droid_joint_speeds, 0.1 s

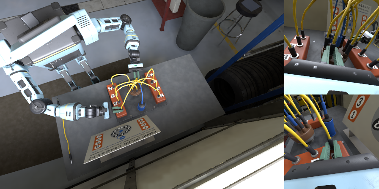R joints 98 5 -79 62 -83 23 -32, 653 159 97, 36 86 -37, 92 -38 1, 14. L joints 8 72 10 118 -93 11 -19, 532 383 138, 87 -44 -22, -45 -89 -1, 14. Torso joints 377. Base. Camera 899 117 1071, -25 23 -94, 56 83 6

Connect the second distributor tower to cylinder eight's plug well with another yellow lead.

[0.02, 0.01, -0.01, 0.02, -0.01, 0.00, 0.04, 1.00, 0.00, -0.03, 0.05, 0.01, -0.02, 0.05, 0.01, 1.00, -0.006, 0.000, 0.000, 0.00]
